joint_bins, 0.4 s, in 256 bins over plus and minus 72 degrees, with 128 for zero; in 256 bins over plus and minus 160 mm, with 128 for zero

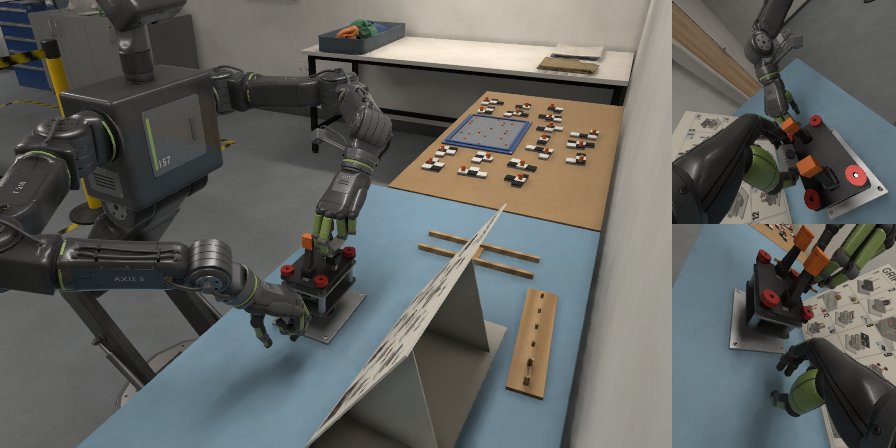R joints 81 58 -92 97 100 -46 -26, 502 -211 59, 0 0 -100, 51 86 0, 30, tips 15 24 124, 24 70 125, 6 69 125, -10 40 66, -21 39 60. L joints 94 15 -91 69 119 -62 -43, 525 -55 173, -1 -4 -100, 2 100 -4, 37, tips 15 -20 124, 24 -71 125, 6 -72 125, -11 -43 56, -22 -42 51. Torso joints 376. Base. Camera 930 -748 673, -43 75 -50, 87 49 -2

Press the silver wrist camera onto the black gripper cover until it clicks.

128 128 128 128 128 128 128 80 128 128 128 128 128 128 128 128 128 128 128 128 128 128 128 127 128 128 128 128 128 128 59 128 128 128 128 128 128 128 128 128 128 128 128 128 128 128 128 128 128 128
